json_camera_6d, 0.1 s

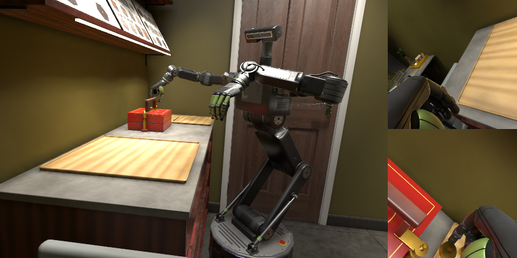R -250 -195 1657, -4 98 21, -100 -4 -1, 11, tips 15 29 124, 15 67 125, 6 44 67, -10 42 60, -21 40 55. L 90 -47 914, -20 98 7, 73 10 68, 24, tips 15 -27 124, 21 -66 125, 4 -67 126, -12 -66 122, -27 -69 109. Base. Camera 1196, 4 -98 -22
{"right": {"position": [-0.250, -0.195, 1.657], "rotation": [0.005, 0.215, -0.977, -0.999, -0.038, -0.014], "gripper": 0.011, "thumb": [0.015, 0.029, 0.124], "index": [0.015, 0.067, 0.125], "middle": [0.006, 0.044, 0.067], "ring": [-0.010, 0.042, 0.060], "little": [-0.021, 0.040, 0.055]}, "left": {"position": [0.090, -0.047, 0.914], "rotation": [-0.654, -0.188, 0.733, 0.730, 0.097, 0.677], "gripper": 0.024, "thumb": [0.015, -0.027, 0.124], "index": [0.021, -0.066, 0.125], "middle": [0.004, -0.067, 0.126], "ring": [-0.012, -0.066, 0.122], "little": [-0.027, -0.069, 0.109]}, "base": [0.000, 0.000, 0.000]}

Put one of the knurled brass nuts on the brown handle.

{"right": {"position": [-0.248, -0.192, 1.646], "rotation": [0.020, 0.216, -0.976, -0.999, -0.035, -0.028], "gripper": 0.000, "thumb": [0.015, 0.034, 0.123], "index": [0.015, 0.062, 0.124], "middle": [0.006, 0.044, 0.067], "ring": [-0.011, 0.042, 0.060], "little": [-0.021, 0.040, 0.054]}, "left": {"position": [0.090, -0.047, 0.915], "rotation": [-0.654, -0.190, 0.732, 0.730, 0.096, 0.677], "gripper": 0.025, "thumb": [0.015, -0.027, 0.124], "index": [0.021, -0.066, 0.125], "middle": [0.004, -0.066, 0.126], "ring": [-0.012, -0.067, 0.122], "little": [-0.027, -0.069, 0.109]}, "base": [0.000, 0.000, 0.000]}
